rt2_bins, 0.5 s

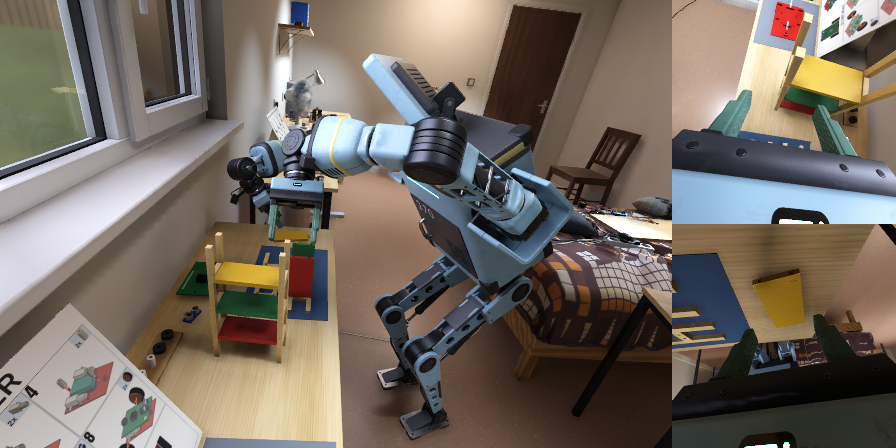R 553 -244 72, -55 5 -83, -8 -100 0, 70. L 603 180 241, 22 67 -71, 95 -31 0, 76. Base. Camera 749 785 581, -33 -84 -44, -94 32 10

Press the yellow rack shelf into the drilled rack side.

0 113 128 108 128 128 128 94 128 128 128 128 128 128 80 128 128 128
